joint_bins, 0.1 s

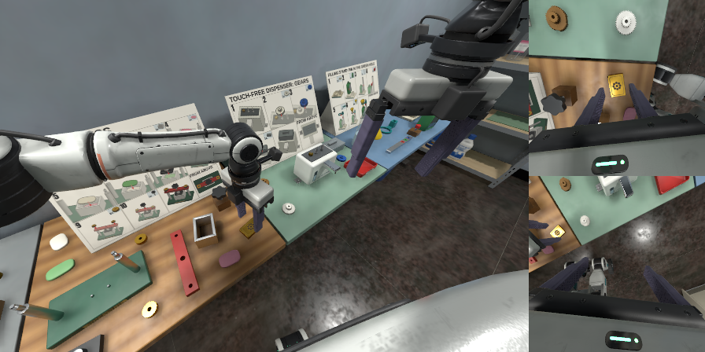R joints -6 117 29 121 -56 93 -123, 321 -330 1047, 0 0 -100, -28 -96 0, 128. L joints 94 -1 -102 81 96 -79 20, 426 -70 832, 0 0 -100, -87 -49 0, 56. Torso joints 305. Base. Camera 148 -25 1278, 68 -22 -70, -30 -95 0

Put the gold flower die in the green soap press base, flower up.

128 128 128 128 128 128 128 255 125 127 127 127 126 130 128 112 128 128 128 128
